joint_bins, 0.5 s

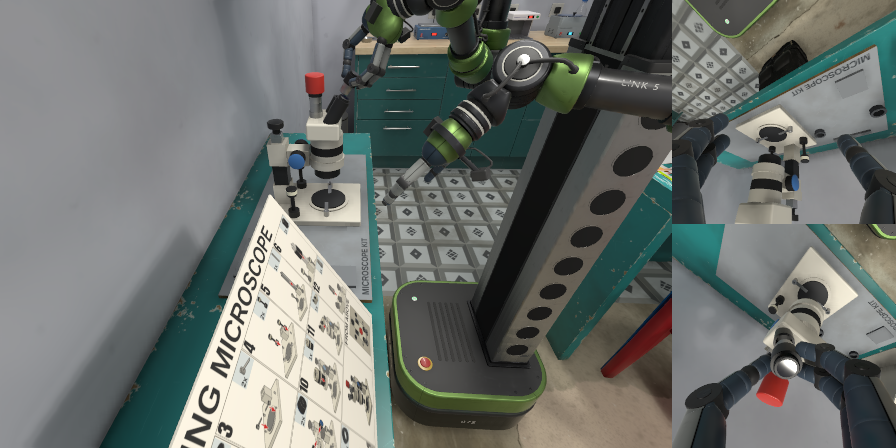R joints -54 -5 136 -66 -102 -105, 407 -35 1107, 51 1 -86, -61 71 -35, 21, tips 0 -19 145, 12 20 147, -12 18 146. L joints -26 -48 141 -38 -61 -83, 293 167 962, 39 -31 -87, 63 77 0, 109, tips 0 64 145, 12 -63 147, -12 -63 147. Torso joints 714. Base. Camera 394 696 1279, 6 -78 -62, -100 -6 -2

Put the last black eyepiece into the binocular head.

137 127 126 141 133 129 11 128 128 128 128 128 128 128 128 128 128 128 128 128 128 128 222 128 128 128 128 128 128 128 128 128 128 128 128 128
